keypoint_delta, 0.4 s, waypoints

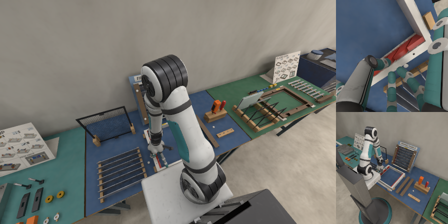R -78 838 335, -4 100 -6, -94 -6 -34, 19, tips 0 -17 147, 111 -36 131, 11 14 147, -10 14 147, -110 -36 132. Base. Camera 922, 0 76 64, 100 0 0

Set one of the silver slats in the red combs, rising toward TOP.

R432478480524496496510504529t500500500i503499497m500500500r501499500l496499496 B500500500
